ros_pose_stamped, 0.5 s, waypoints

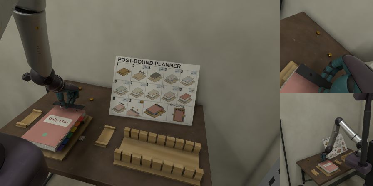R 554 102 90, 0 -4 -100, 100 -8 0, 18, tips 15 30 124, 24 63 125, 6 63 125, -10 42 56, -22 42 51. Base. Camera -56 -287 592, 84 9 -53, 15 -99 7
pose: {position: {x: 0.5537, y: 0.1020, z: 0.0903}, orientation: {x: 0.734, y: 0.678, z: -0.012, w: 0.013}}
gripper: {position: 0.0183}
thumb: {thumb_x: 0.0147, thumb_y: 0.0295, thumb_z: 0.1241}
index: {index_x: 0.0238, index_y: 0.0626, index_z: 0.1253}
middle: {middle_x: 0.0057, middle_y: 0.0630, middle_z: 0.1250}
ring: {ring_x: -0.0104, ring_y: 0.0419, ring_z: 0.0559}
little: {little_x: -0.0221, little_y: 0.0421, little_z: 0.0510}
base: {forward: 0.0000, left: 0.0000, turn_left: 0.000}

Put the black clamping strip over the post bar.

pose: {position: {x: 0.5521, y: 0.1027, z: 0.0820}, orientation: {x: 0.735, y: 0.678, z: -0.012, w: 0.013}}
gripper: {position: 0.0037}
thumb: {thumb_x: 0.0172, thumb_y: 0.0546, thumb_z: 0.1151}
index: {index_x: 0.0213, index_y: 0.0495, index_z: 0.1215}
middle: {middle_x: 0.0054, middle_y: 0.0514, middle_z: 0.1201}
ring: {ring_x: -0.0106, ring_y: 0.0421, ring_z: 0.0557}
little: {little_x: -0.0217, little_y: 0.0421, little_z: 0.0508}
base: {forward: 0.0000, left: -0.0002, turn_left: 0.000}
